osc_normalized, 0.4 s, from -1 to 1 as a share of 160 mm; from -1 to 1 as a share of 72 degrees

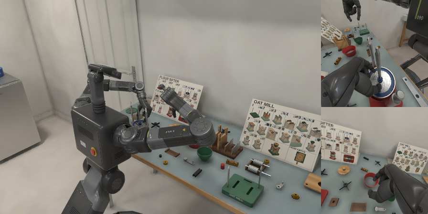R 417 -164 261, 9 33 -94, 97 -26 0, 18, tips 15 24 124, 15 70 126, 6 43 74, -10 40 66, -21 39 59. L 389 143 133, -48 -1 -88, -5 100 1, 24, tips 15 -21 124, 15 -75 125, 6 -44 74, -10 -40 66, -21 -39 60. Base. Camera -560 -1045 991, 61 64 -46, 70 -71 -6

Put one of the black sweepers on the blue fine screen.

[0.001, 0.000, -0.002, 0.000, 0.000, 0.000, 0.63, 0.000, 0.000, 0.000, 0.000, 0.000, 0.000, 0.000, 0.000, 0.000, 0.000, 0.000, 0.000, 0.000, 0.000, 0.000, 0.303, 0.016, 0.042, 0.000, 0.001, 0.004, 0.52, 0.000, 0.000, 0.000, 0.005, 0.006, 0.000, 0.000, 0.000, 0.000, 0.000, 0.000, 0.000, 0.000, 0.000, 0.000, 0.000, 0.000, 0.000]
